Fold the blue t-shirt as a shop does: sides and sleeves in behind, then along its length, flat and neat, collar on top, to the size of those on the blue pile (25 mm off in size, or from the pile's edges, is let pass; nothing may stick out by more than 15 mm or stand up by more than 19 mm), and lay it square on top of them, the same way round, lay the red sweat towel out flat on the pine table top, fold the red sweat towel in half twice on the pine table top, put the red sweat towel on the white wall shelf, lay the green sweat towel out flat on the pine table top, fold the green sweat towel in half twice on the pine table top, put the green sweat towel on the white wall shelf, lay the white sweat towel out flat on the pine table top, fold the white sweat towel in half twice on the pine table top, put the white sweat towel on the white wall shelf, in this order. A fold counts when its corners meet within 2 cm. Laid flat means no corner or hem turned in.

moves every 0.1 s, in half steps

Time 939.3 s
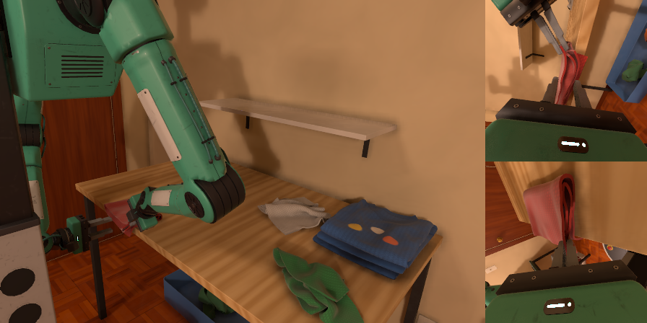C518 R404641495445564553547576456005e483566396 L389644496569503572498600497032e318572507

hold
hold
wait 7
R498496499 L498500499500500500494
R498492499 L497500501
R501488498 L496502505
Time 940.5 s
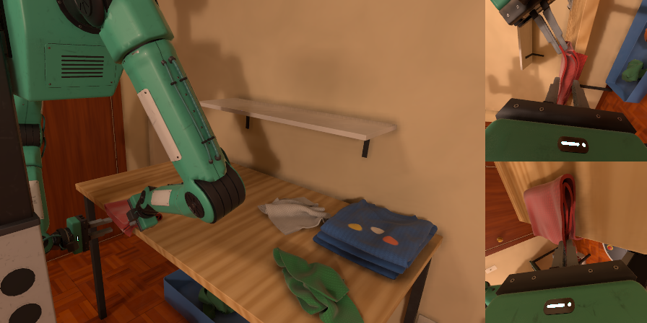C518 R404640495445564553547576456004e483566396 L389644496569504572498600497026e318572507

R503486497 L497502507
R503486497 L497502507
R501486498 L496502505
R501488498 L496502505
R501492498
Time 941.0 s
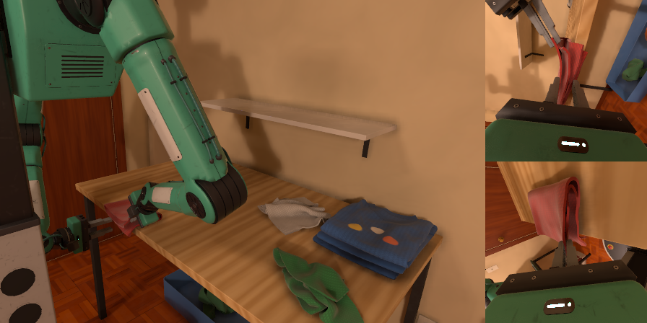C518 R405637494445565553547576456004e484566394 L388645498569504572498600497026e318572508

hold
hold
hold
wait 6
L500504500
L501508503
